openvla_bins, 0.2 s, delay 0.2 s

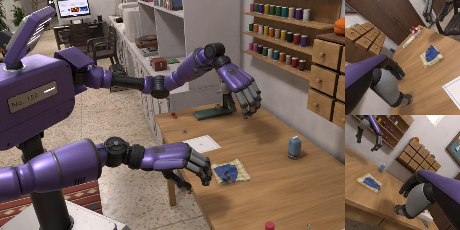R 87 250 1186, 58 72 38, 81 -56 -18, 50, tips 26 44 218, 37 120 219, 7 120 219, -22 121 213, -48 124 191. L 344 -21 1561, 30 87 40, -40 -27 88, 85, tips 26 -26 218, 37 -137 219, 7 -137 219, -22 -138 213, -48 -142 191. Camera 860, -9 -90 -42

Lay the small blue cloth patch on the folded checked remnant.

121 129 117 128 126 132 77 128 128 128 128 128 128 128 128 128 128 128 128 128 128 128 128 128 128 128 128 128 129 128 128 128 128 128 128 128 128 128 128 128 128 128 128 128
